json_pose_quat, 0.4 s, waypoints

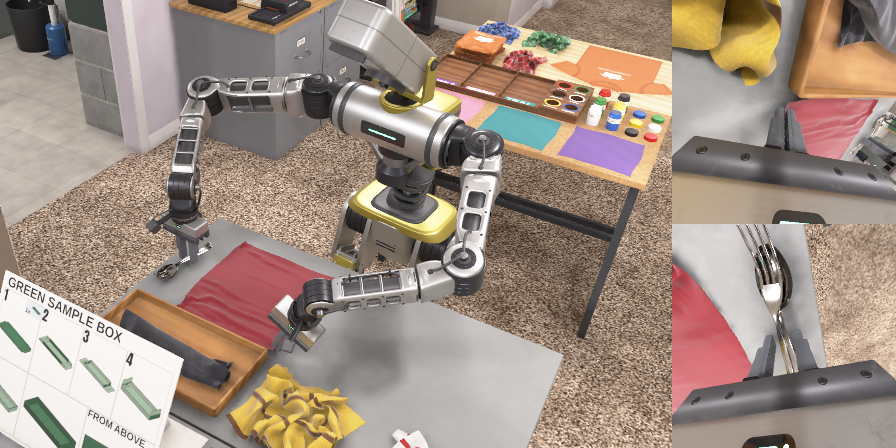R 414 -350 840, 0 0 -100, 4 -100 0, 26. L 508 20 842, 3 -45 -89, 7 -89 45, 2. Base. Camera 1328 688 1952, -67 -44 -59, -58 81 5
{"right": {"position": [0.414, -0.350, 0.840], "rotation": [0.001, 1.000, 0.020, -0.002], "gripper": 0.026}, "left": {"position": [0.508, 0.020, 0.842], "rotation": [0.233, 0.972, 0.036, 0.008], "gripper": 0.002}, "base": [0.000, 0.000, 0.000]}

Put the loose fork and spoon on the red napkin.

{"right": {"rotation": [0.001, 1.000, 0.021, -0.001], "gripper": 0.018}, "left": {"gripper": 0.005}}
